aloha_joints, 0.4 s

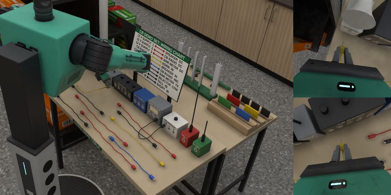R joints 61 4 -105 76 -135 77 -62, 553 42 78, 29 -18 -94, -51 -86 0, 14. L joints 63 44 -103 80 -123 41 -135, 648 309 76, 34 -6 -94, -16 -99 0, 14. Torso joints 859. Base. Camera -886 -981 1335, 71 37 -60, 50 -86 7
[1.108, 0.772, -1.790, 1.402, -2.144, 0.721, -2.356, 0.13, 1.067, 0.066, -1.840, 1.327, -2.356, 1.338, -1.086, 0.13, 0.859, 0.000, 0.000, 0.000]

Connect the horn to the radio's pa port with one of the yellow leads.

[1.097, 0.700, -1.816, 1.269, -2.005, 0.624, -2.643, 0.00, 1.061, 0.017, -1.876, 1.190, -2.355, 1.196, -1.289, 0.00, 0.860, 0.000, 0.000, 0.001]
